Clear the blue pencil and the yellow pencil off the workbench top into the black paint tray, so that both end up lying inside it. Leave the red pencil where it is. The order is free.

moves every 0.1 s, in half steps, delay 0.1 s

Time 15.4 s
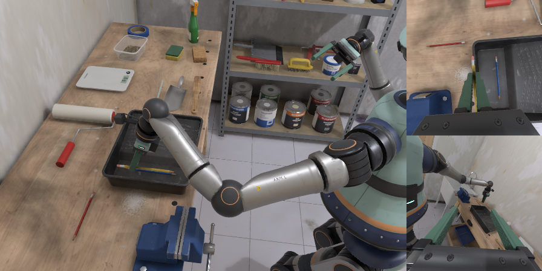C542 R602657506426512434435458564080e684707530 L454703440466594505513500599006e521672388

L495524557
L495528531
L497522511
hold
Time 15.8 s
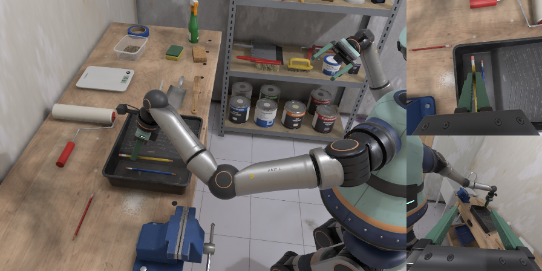C542 R602657506426512434435458564080e684707530 L453708452466594505514500599006e520674400

L501502502
hold
hold
L501514497
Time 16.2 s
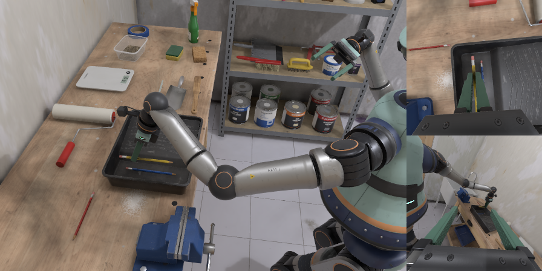C542 R602657506426512434435458564080e684707530 L453710453466594505514500599006e520675400

L500532496
L499550494
L499562494
L501564495
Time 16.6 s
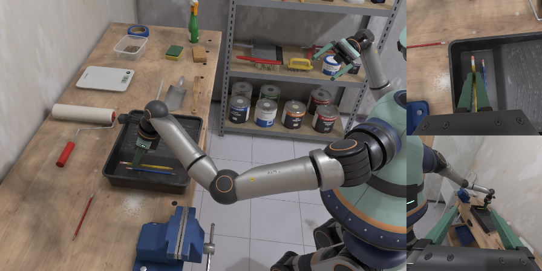C542 R602657506426512433435458564080e684707530 L453718452466594505514500599006e520677398

L501560497
L499544498
L500530500
L500514500
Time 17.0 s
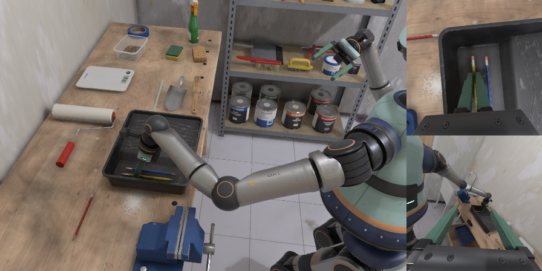C542 R602657506426512433435458564080e684707530 L453729451466594505514500599006e522681397

L500506500
hold
hold
L500500500500500500516
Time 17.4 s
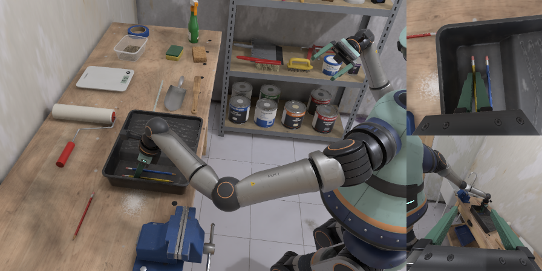C542 R602657506426512433435458564080e684707530 L453731451466594505514500599006e522682397

hold
hold
hold
L500496500
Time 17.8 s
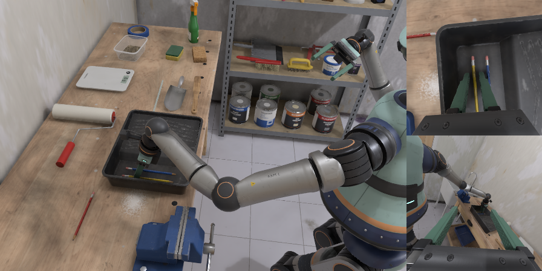C542 R602657506426512433435458564080e684707530 L453731451466594505514500599022e522682397

L500482500
L500464500
L500444500
L503424501
